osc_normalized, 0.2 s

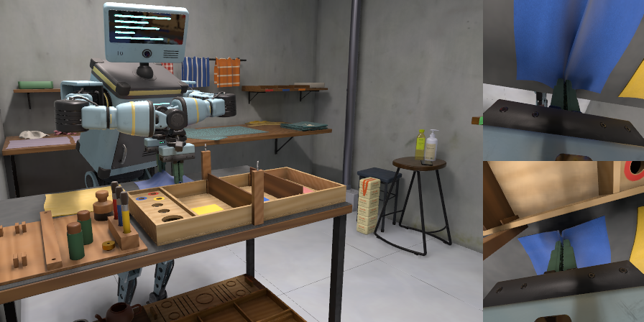R 518 -176 50, 0 1 -100, -36 -93 -1, 3. L 335 -104 50, 0 0 -100, -37 -93 1, 3. Base. Camera 1449 -956 377, -63 75 -21, 77 64 -1

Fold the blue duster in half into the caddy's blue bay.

[0.003, 0.003, 0.184, 0.000, 0.000, 0.000, 1.00, 0.001, -0.003, 0.183, 0.000, 0.000, 0.000, 1.00, 0.000, 0.000, 0.000]
